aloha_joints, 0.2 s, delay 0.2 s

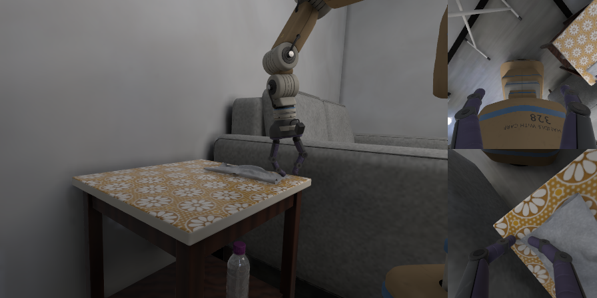R joints 4 111 -52 118 -37 -2 101, 139 -553 518, -14 -1 -99, 99 9 -14, 20, tips 0 -19 146, 0 17 146. L joints 170 -11 -104 82 -66 70 -79, 284 -10 919, 0 0 -100, 0 -100 0, 126, tips 0 75 146, 0 -74 147. Torso joints 209. Camera 386 98 650, -9 -99 -11, -100 9 3
[2.960, -0.187, -1.815, 1.439, -1.154, 1.230, -1.385, 1.00, 0.000, 0.075, 0.146, 0.000, -0.074, 0.147, 0.075, 1.931, -0.916, 2.057, -0.639, -0.041, 1.768, 0.16, 0.000, -0.019, 0.146, 0.000, 0.017, 0.146, 0.209]

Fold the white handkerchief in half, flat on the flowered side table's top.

[2.960, -0.186, -1.815, 1.441, -1.155, 1.229, -1.385, 1.00, 0.000, 0.075, 0.146, 0.000, -0.074, 0.147, 0.126, 2.053, -0.917, 2.107, -0.635, 0.042, 1.739, 0.57, 0.000, -0.043, 0.146, 0.000, 0.044, 0.146, 0.209]
